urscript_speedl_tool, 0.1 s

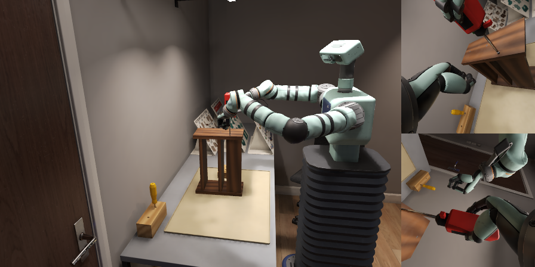R 139 321 1409, -78 50 37, -52 -19 -83, 32, tips -8 18 100, 17 60 105, 6 65 105. L 91 412 1295, -4 100 4, 62 5 -78, 0, tips 29 -54 86, 17 -35 53, 5 -33 53. Base. Camera 821, -1 31 95, 100 4 0

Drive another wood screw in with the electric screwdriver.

speedl(in_tool([0.006, -0.002, 0.002, 0.00, 0.00, 0.00]), a=5) # right
rq_move(202) # right
set_thumb([0.000, 0.000, 0.000]) # right
set_index([0.000, 0.000, 0.000]) # right
set_middle([0.000, 0.000, 0.000]) # right
speedl(in_tool([0.000, 0.000, 0.000, 0.00, 0.00, 0.00]), a=5) # left
rq_move(255) # left
set_thumb([0.000, 0.000, 0.000]) # left
set_index([0.000, 0.000, 0.000]) # left
set_middle([0.000, 0.000, 0.000]) # left
set_base([0.000, 0.000, 0.00])
